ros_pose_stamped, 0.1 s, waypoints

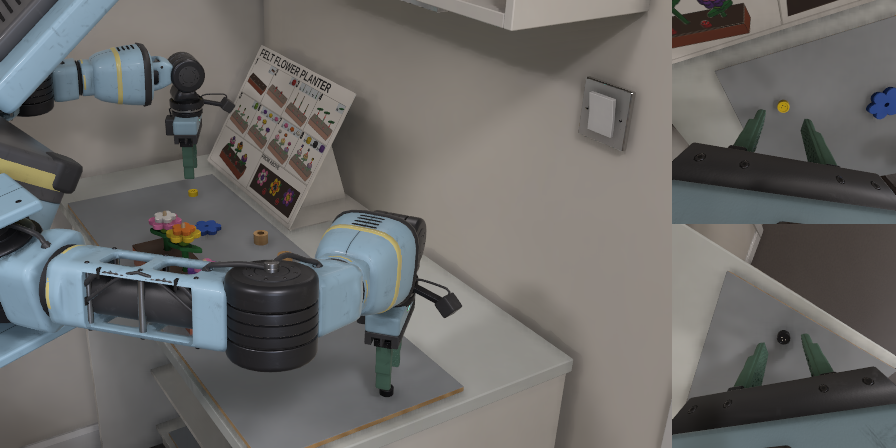R 516 -434 51, 0 0 -100, -84 -55 0, 48. L 669 338 74, 0 0 -100, -61 -79 0, 51. Base. Camera -214 -1161 784, 59 68 -44, 76 -65 1
right_pose: {position: {x: 0.5159, y: -0.4340, z: 0.0515}, orientation: {x: 0.880, y: -0.476, z: -0.001, w: 0.001}}
right_gripper: {position: 0.0476}
left_pose: {position: {x: 0.6694, y: 0.3382, z: 0.0737}, orientation: {x: 0.946, y: -0.324, z: -0.001, w: 0.001}}
left_gripper: {position: 0.0506}
base: {forward: 0.0000, left: 0.0000, turn_left: 0.000}

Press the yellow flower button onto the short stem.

right_pose: {position: {x: 0.5154, y: -0.4342, z: 0.0520}, orientation: {x: 0.880, y: -0.476, z: -0.001, w: 0.002}}
left_pose: {position: {x: 0.6719, y: 0.3378, z: 0.0508}, orientation: {x: 0.948, y: -0.320, z: -0.001, w: 0.000}}
base: {forward: -0.0001, left: 0.0001, turn_left: 0.000}
